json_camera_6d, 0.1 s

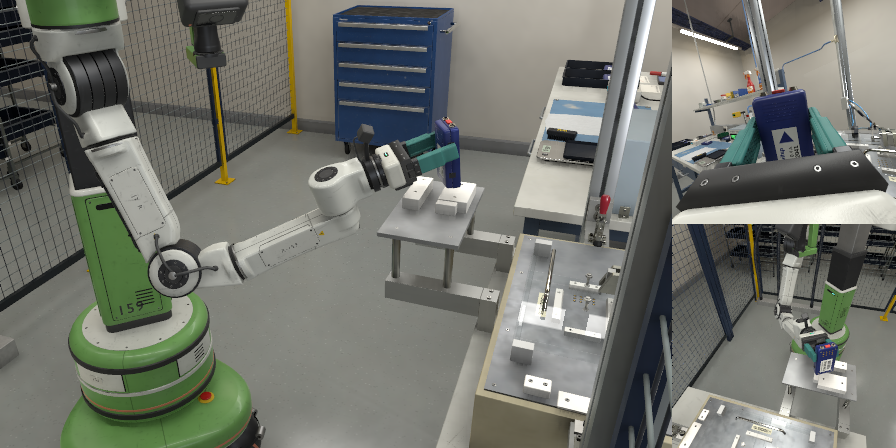R 201 -146 1100, 93 -36 -5, 14 47 -87, 66. Camera 515, -2 -89 -46
{"arm": {"position": [0.201, -0.146, 1.100], "rotation": [-0.338, -0.807, -0.484, 0.137, 0.467, -0.874], "gripper": 0.066}}

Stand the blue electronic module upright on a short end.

{"arm": {"position": [0.195, -0.154, 1.131], "rotation": [-0.304, -0.850, -0.430, -0.119, 0.482, -0.868], "gripper": 0.056}}
